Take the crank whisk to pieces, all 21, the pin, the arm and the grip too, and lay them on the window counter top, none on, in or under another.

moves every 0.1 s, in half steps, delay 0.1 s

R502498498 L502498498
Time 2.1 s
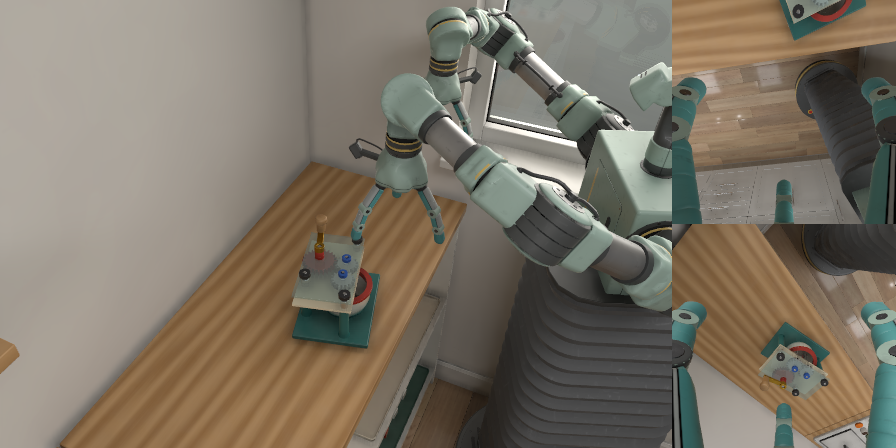C540 R556689556500600500493500400142t500418647i571541647m429541647e595653609 L526678466500600500507500600142t500582647i571459647m429459647e572638415

Lt500502499i502499499m498499499
Lt500510495i509495495m491495495
Lt500519488i517490489m483490489
Lt500523483i521488484m479488484
Lt500518485i517490486m483490486
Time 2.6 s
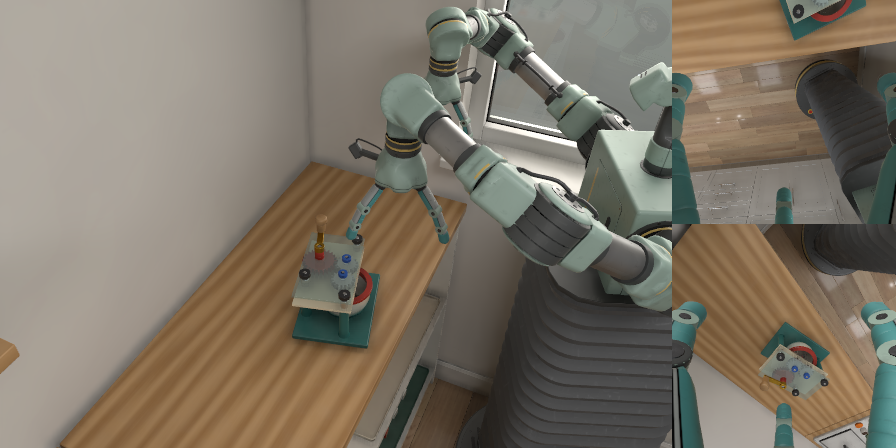C540 R556689556500600500493500400142t500418647i571541647m429541647e595653609 L526678466500600500507500600142t500600636i586451638m414451638e572638415

hold
Lt500503497
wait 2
Rt500498499i502501499m498501499
Rt500490495i509505495m491505495
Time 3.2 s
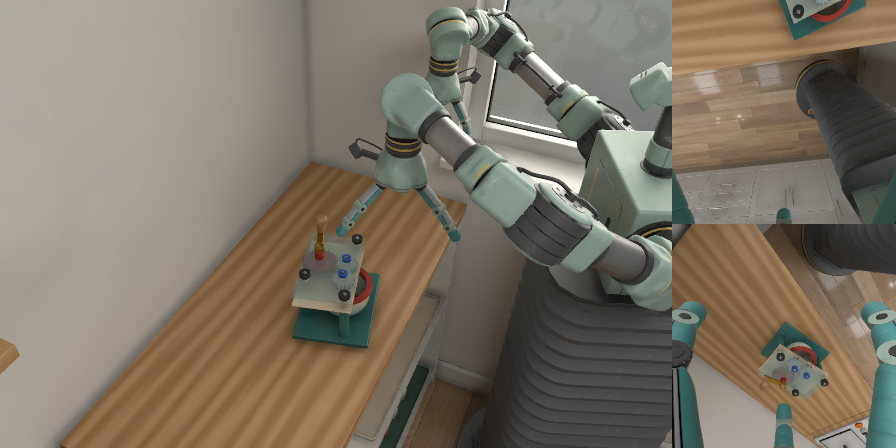C540 R556689556500600500493500400142t500418646i571541647m429541647e595653609 L526678466500600500507500600142t500609627i596445629m404445629e572638415

Rt500481488i518510489m482510489
Rt500477483i521512484m479512484
Rt500482485i517510486m483510486
hold
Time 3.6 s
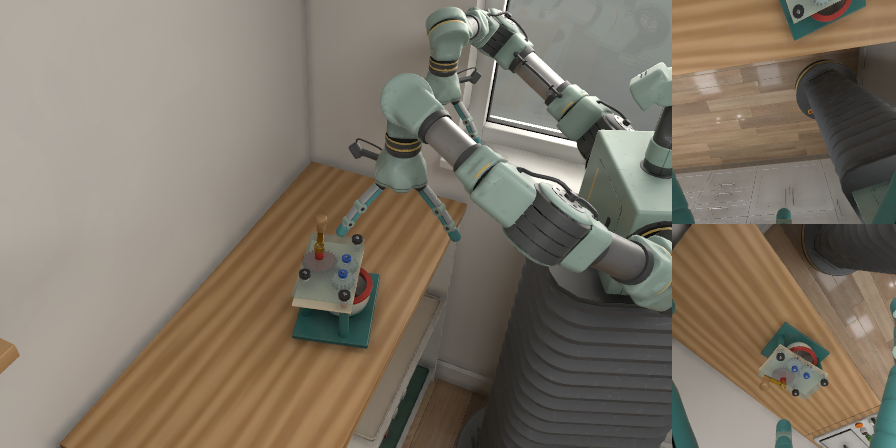C540 R556689556500600500493500400142t500394630i591552633m409552633e595653609 L526678466500600500507500600142t500609627i596445629m404445629e572638415

hold
hold
hold
B502503497
B508510490
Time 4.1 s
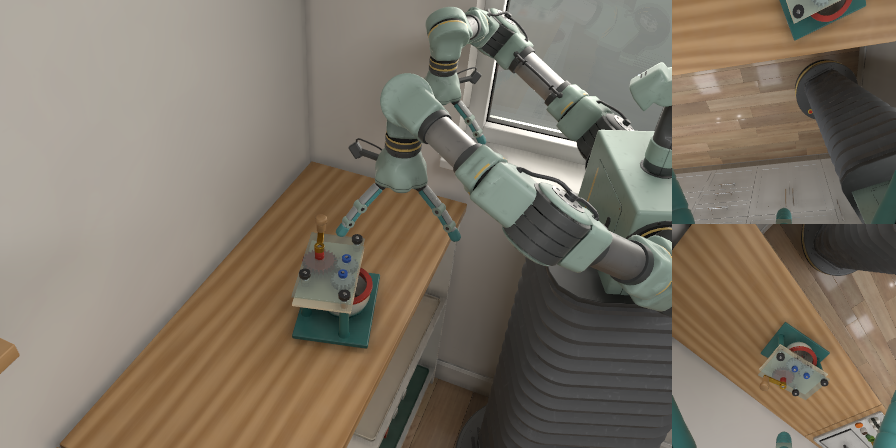C540 R556689556500600500493500400142t500391627i596555629m404555629e595653609 L526678466500600500507500600142t500609627i596445629m404445629e572638415

B516519481
B524528472
B531537464
B536543457
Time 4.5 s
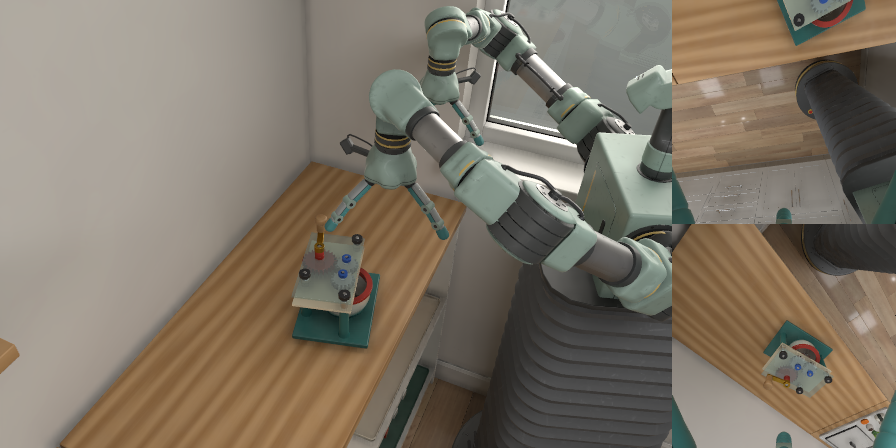C540 R553689555500600500487500401142t500391627i596555629m404555629e593653603 L517678467500600500514500599142t500609627i596445629m404445629e555639412

L499500494 B540547452
B543549449
B543550449
B542548451
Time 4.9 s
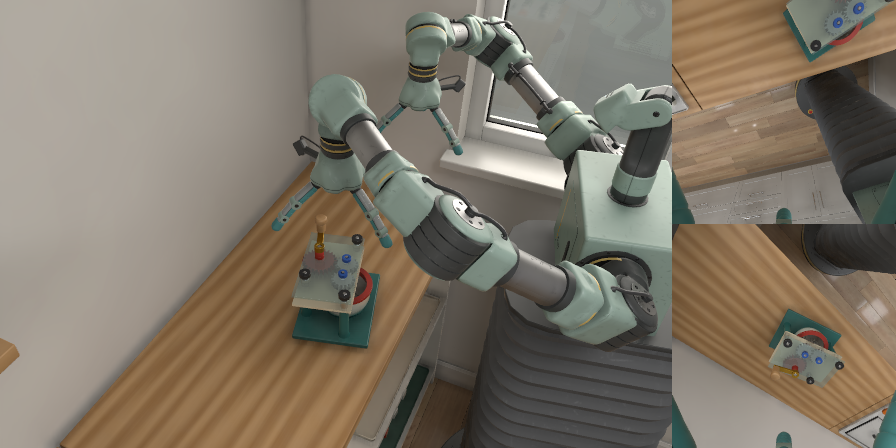C540 R542689549500600500473500404142t500391627i596555629m404555629e592653593 L495678467500600500528500596142t500609627i596445629m404445629e525638409

B539545454
B534540459
B528534466
B521525475
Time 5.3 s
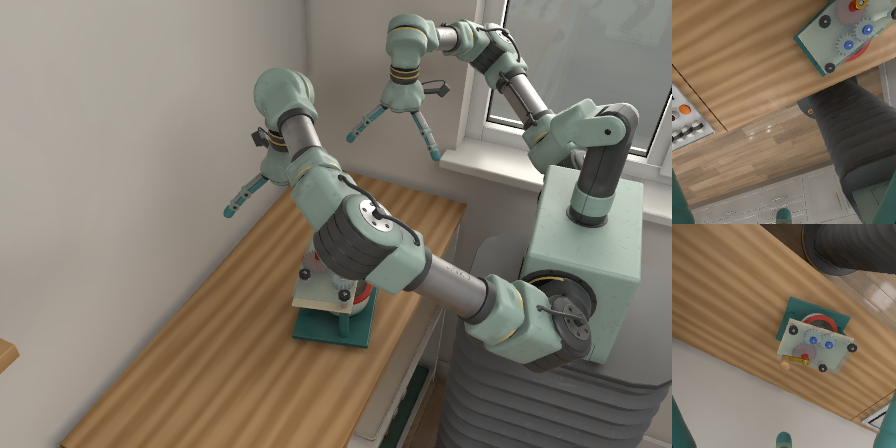C540 R533689547500600500460500408142t500391627i596555629m404555629e588653584 L475679472500600500540500592142t500609627i596445629m404445629e500638409

B513516485
hold
hold
hold
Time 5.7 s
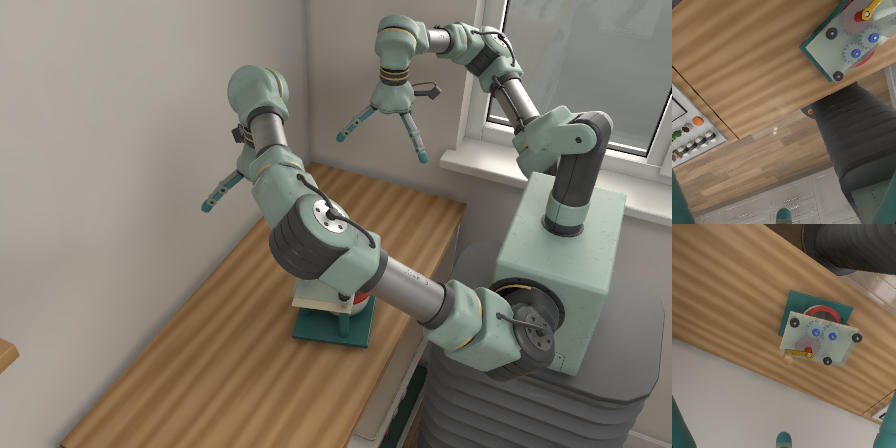C540 R530689547500600500457500410142t500391627i596555629m404555629e588653583 L469679474500600500543500590142t500609627i596445629m404445629e494638410

hold
hold
hold
hold
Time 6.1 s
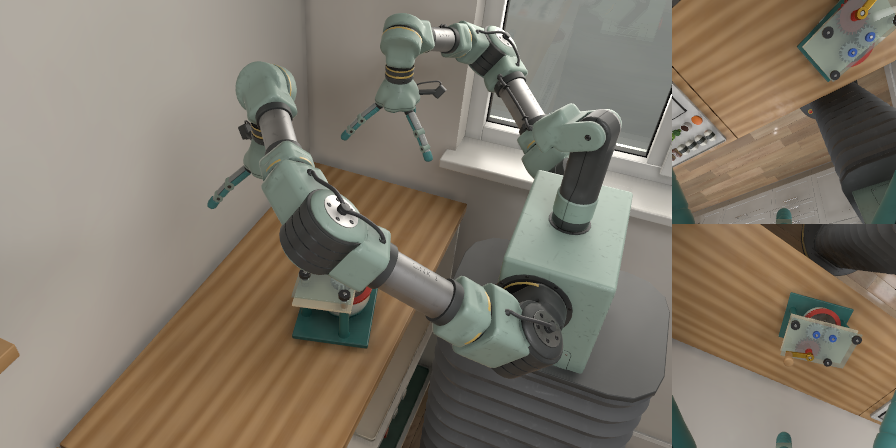C540 R531689547500600500457500410142t500391627i596555629m404555629e587653582 L471678474500600500543500590142t500609627i596445629m404445629e494638410

hold
hold
R504498499t500501500i499500500m501500500 L508498500500496500500t500499501i499501501m501501501
R487510495500494500500t500509508i491495506m509495506 L512510511500480500500t500491507i491505506m509505506
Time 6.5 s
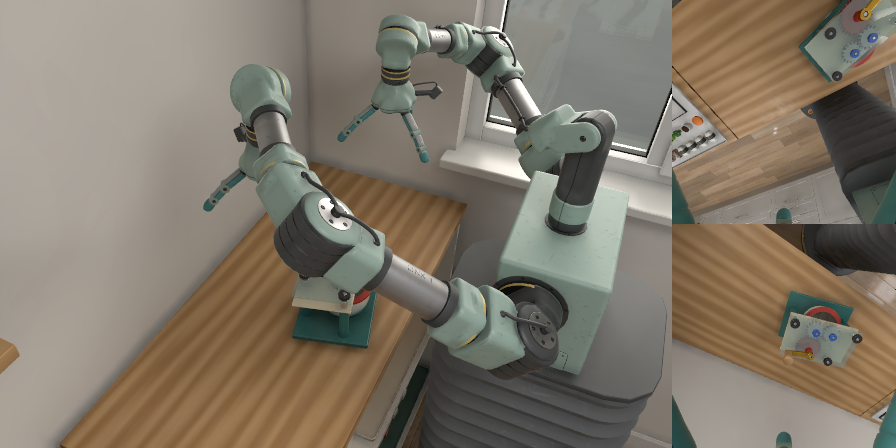C540 R531689547500600500457500410142t500391627i596555629m404555629e587653582 L470678474500600500543500590142t500609627i596445629m404445629e494638410

R461526490500486500500t500512510i489493508m511493508 L516522523500458500500t500488509i489507508m511507508
R433548487500466500500t500512510i489493508m511493508 L519534536500424500500t500489509i489506508m511506508
R414564483500446500500t500513509i490494508m510494508 L522540543500392500500t500488509i490506508m510506508
R404578481500430500500t500512508i489494509m511494509 L526544546500370500500t500490507i489506508m511506508
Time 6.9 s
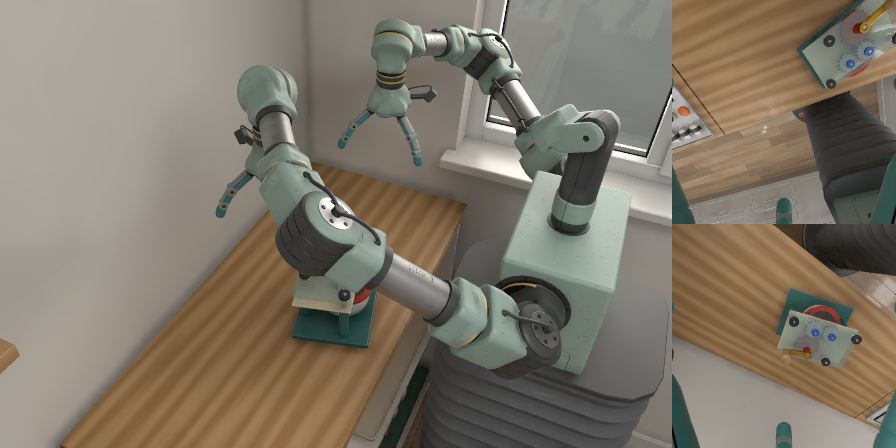C540 R525693546500600500466500406142t500403637i584548637m416548637e580656581 L472682478500600500519500598142t500597637i584451637m416451637e492641413

R400584480500422502500t500511507i490494508m510494508 L530544545500360500500t500489507i489506508m511506508
R402590481500418502500t500509505i489494506m511494506 L532546545500356502500t500491506i489506506m511506506
R406592482500416502500t500508503i487493503m513493503 L532546543500354500500t500492504i490506504m510506504e477556542
R412598481500416502500t500507501i489494501m512494501 L530548545500354500500t500492502i490506502m510506502
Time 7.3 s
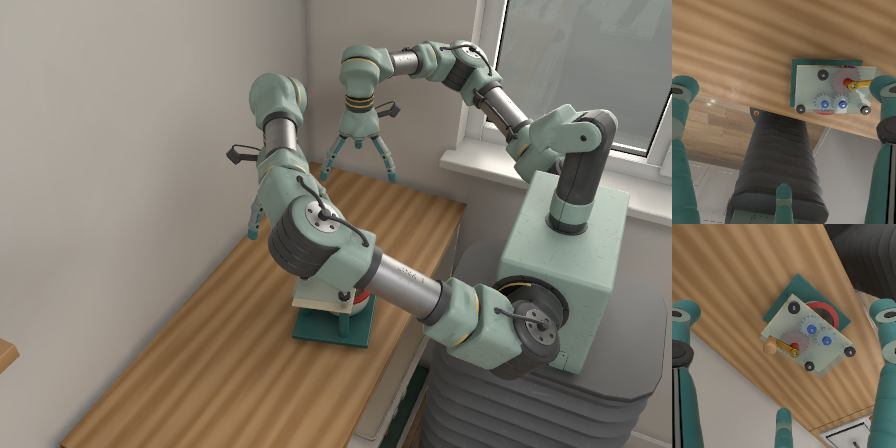C540 R509707544501600500508499400142t500417646i572541646m428541646e568662576 L476689485500600499447501585142t500584646i572458646m428458646e489648419

R416602483500420502500t500506500i489494500m511494500 L528550542500354500500t500493500i489507500m511507500
R427606486502432502500t500504500i490494500m510494500 L526554542500360500500t500494500i490506500m510506500
R441602488502448502500t500507500i489494500m511494500 L525556540500374500500t500494500i490505500m510505500
R463588491502468502500t500510500i489494500m511494500 L522556531500410500500t500490500i490506500m510506500
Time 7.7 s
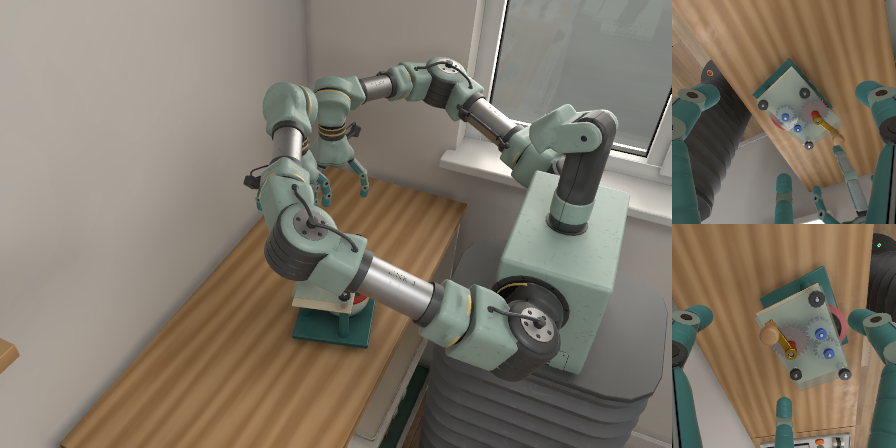C540 R494725541501600500551499414119t500426647i556532646m444532647e558670571 L481699493500600499401500516121t500574647i557467647m443467647e487657425

R479566494t500510500i489494500m510494500 L518550522500446500500t500491500i490506500m510506500
R493540495500494502500t500509500i491495500m504497500 L512534511t500491500i490506500m510506500
Rt500508500i495497500m504497500 Lt500492500i490506500m510506500
Rt500509500i497498500m504497500 Lt500491500i490506500m510506500
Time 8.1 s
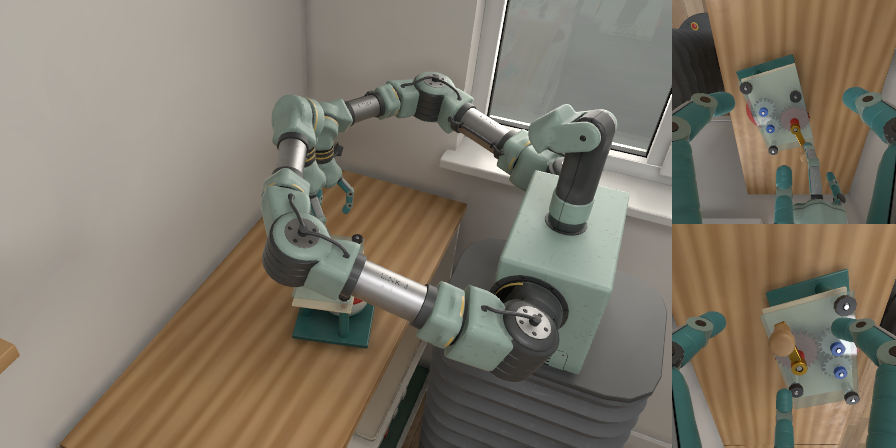C540 R491734541500600500556500417098t500437647i545527646m453528646e555676570 L483705496501600499400500493098t500564647i547473647m453473647e485662428

Rt500510500 Lt500491500i490506500m510506500
Rt500502500i495497500m505497500 L502498498t500490500i490506500m510506500
Rt500514499i478487496m522488496 Lt500490500i489506500m511506500
Rt500502500i501500500m501500500 Lt500491500i489506500m511506500
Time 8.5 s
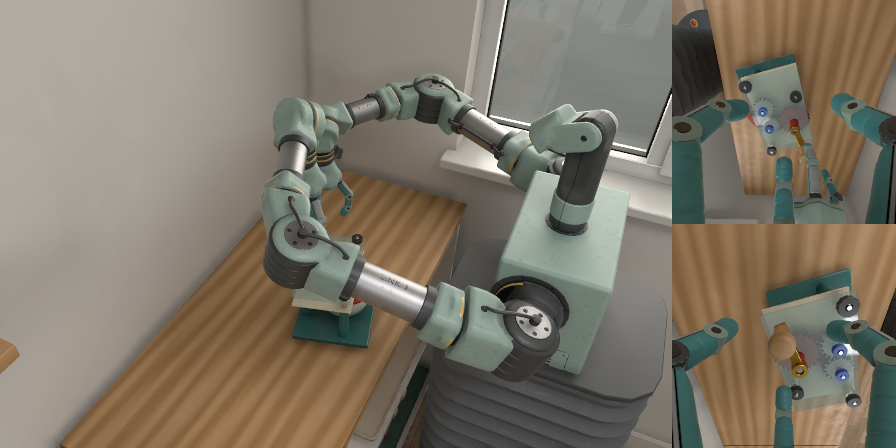C540 R491734541500600500556500417085t500446647i541524646m458524646e556676571 L483706496501600499400500492072t500552647i535480647m465480647e485663428

R502498498i504502501m497502501 Lt500489500i494503500m506503500
Rt500498500i511507501m489506501 L503496496t500488500i495503500m505503500
R505496497i505503500m494503500 L505496495t500487500i497502500m503502500
Rt500501500 Lt500488500
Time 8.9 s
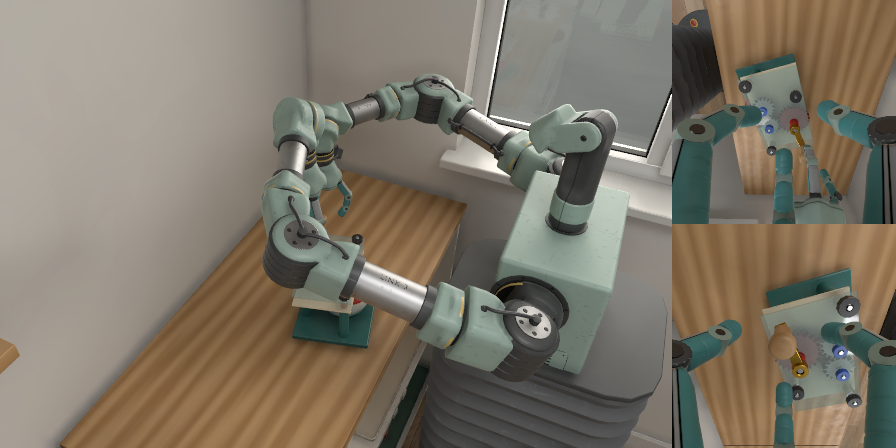C540 R491735541500600500556500417082t500450647i541524647m459524647e556676571 L483706496501600499400501492050t500538647i526485647m474485647e485663428

Lt500490497i487508495m514508495
Lt500497500i499500500m501500500
Lt500499500
hold
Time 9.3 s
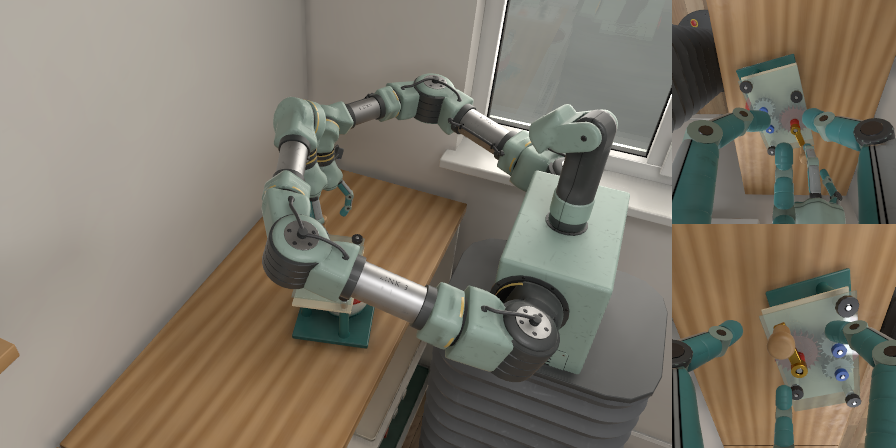C540 R491734541500600500556500417084t500450647i543525646m457525646e556676571 L483705496501600499400501492033t500528646i520488645m480489645e485663428

hold
R501520496t500508500i493496500m507496500
R499540496t500512500i490494500m511494500
R499550496t500512500i490494500
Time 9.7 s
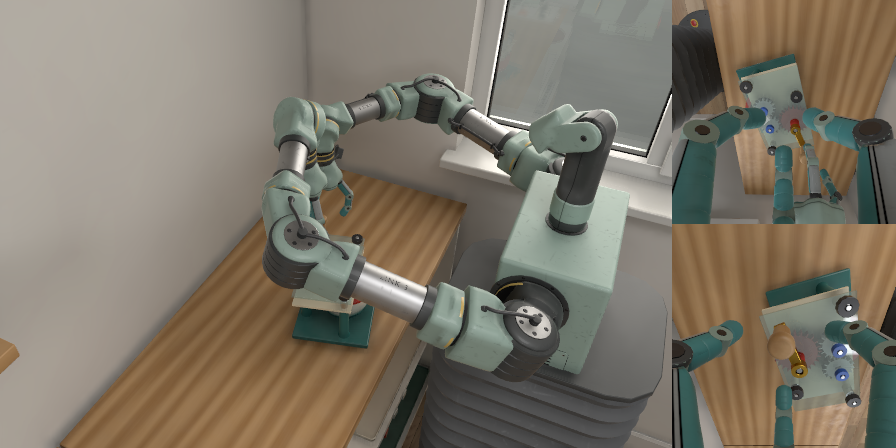C540 R491736541500600500556500417077t500454647i540523646m460523646e555677571 L483705496501600499400501492039t500528646i524486647m476486647e485663428

R498542498t500511500i490494500m510494500
R500526498t500503499i496498499m504498499
Rt500508498i490494498m510494498
Rt500501500i500499500m501500500
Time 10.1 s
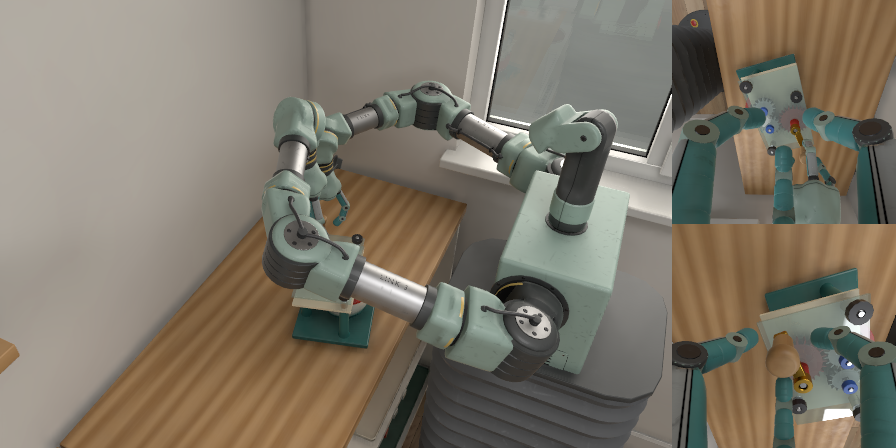C540 R491742540500600500556500417054t500465646i530517646m470517646e555681571 L483706496501600499400501492039t500528646i524486647m476486647e485663428

Rt500505499i495497499m505497499
Rt500501501i499500501m500500501
Rt500503501i497499501m502499501
Rt500503501i498499501m502499501
Rt500504500i497498500m503498500
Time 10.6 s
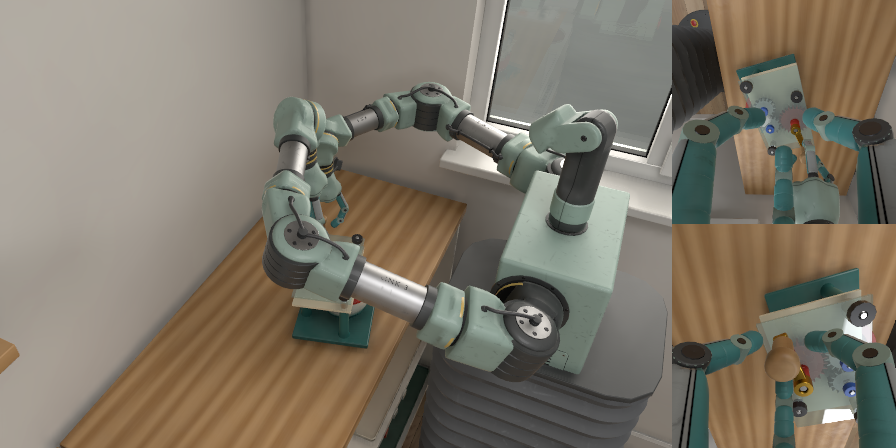C540 R491743540500600500556500417044t500470647i525515646m474515646e555681571 L483705496501600499400501492039t500528646i524486647m476486647e485663428

Rt500505500i496497500m504498500
Rt500505500i496498500m504498500
Rt500505500i496498500m504498500
Rt500505500i496498500m504498500
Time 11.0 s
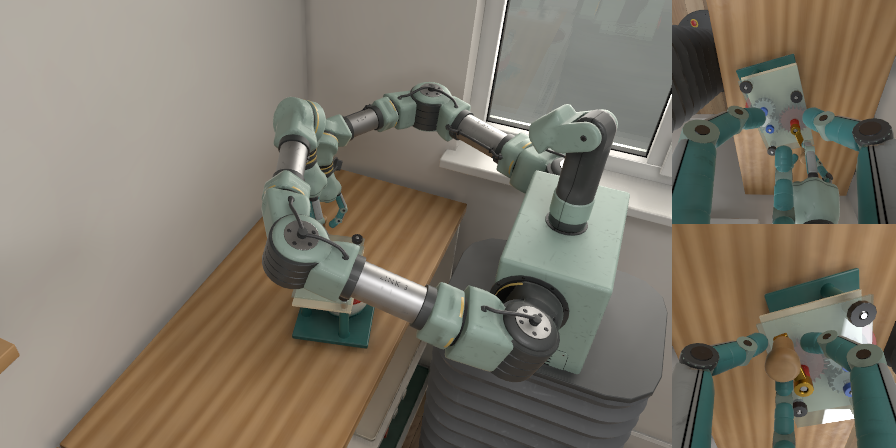C540 R491743540500600500556500417033t500476647i521512646m478513646e555681571 L483705496501600499400501492039t500528646i524486647m476486647e485663428

Rt500505500i496498500m504498500
Rt500505500i496498500m504498500
Rt500505500i496498500m504498500
Rt500505500i496497500m504497500
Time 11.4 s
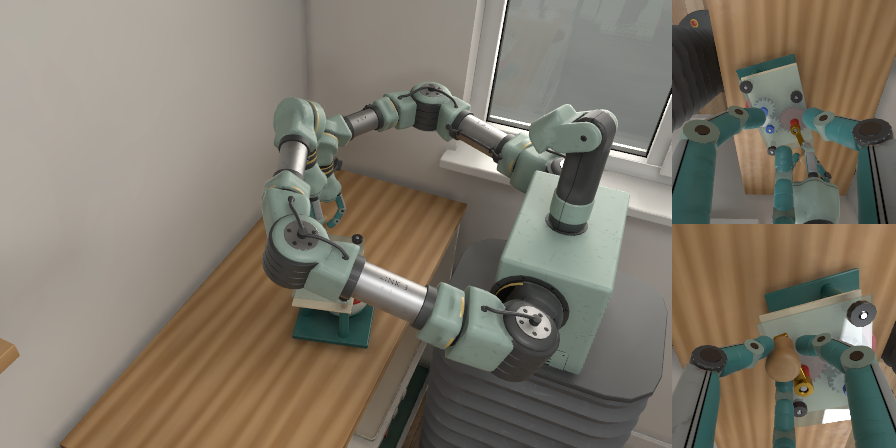C540 R491743540500600500556500417023t500482647i517510647m482511646e555681571 L483705496501600499400501492039t500528646i524486647m476486647e485663428

Rt500499500i496497500m504497500
Ri500499500m504497500
Rt500506497i495497497m504497498
Rt500514494i488494493m511494494
